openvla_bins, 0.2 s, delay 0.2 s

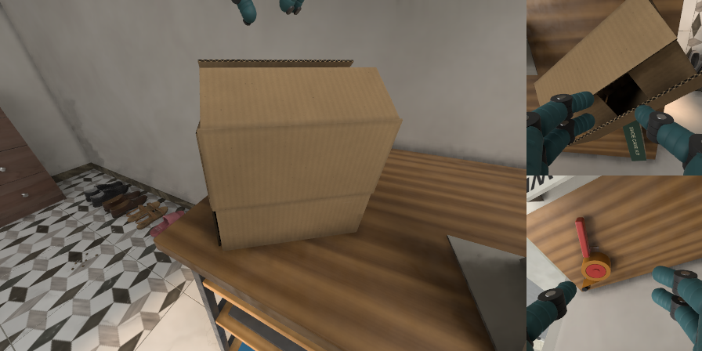R 476 -152 118, 30 63 72, -68 -39 62, 71, tips 0 -44 145, 12 43 147, -12 43 147. L 6 -195 201, 16 80 58, -85 -19 49, 37, tips 0 28 145, 12 -27 147, -12 -26 146. Base. Head -3 32. Camera 256, 0 -85 -53

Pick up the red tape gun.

148 141 139 123 126 134 144 128 128 128 128 128 128 128 128 128 128 128 128 128 128 128 76 128 128 128 128 128 128 128 128 128 128 128 128 128 128
